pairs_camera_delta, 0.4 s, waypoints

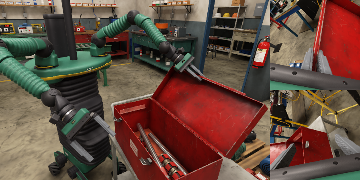R -124 204 636, 74 67 -10, -67 74 -2, 110. L 360 -67 952, 72 67 -17, -69 73 -3, 13. Base. Camera 1395, 0 -91 -41

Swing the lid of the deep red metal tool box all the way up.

R: position x=-2 y=+0 z=-1 rotation rx=+0.1 ry=+0.1 rz=-0.2 | L: position x=+0 y=-3 z=-3 rotation rx=-0.8 ry=-0.3 rz=+0.8 grip=-13 | base forward=+0 left=+0 turn_left=+0.0
